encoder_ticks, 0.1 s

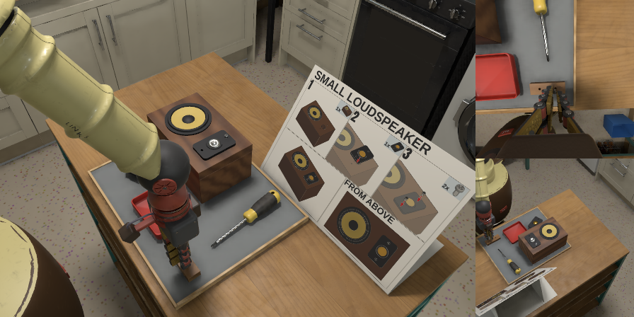R joints 39 -2 41 109 0 31 -25, 356 -265 67, 0 0 -100, -24 -97 0, 7. Torso joints 255. Camera 120 -608 803, 52 43 -74, 64 -77 0
2495,2023,2520,3290,2048,2404,1758,7,255

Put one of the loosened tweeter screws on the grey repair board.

2496,2027,2522,3289,2048,2400,1754,0,255
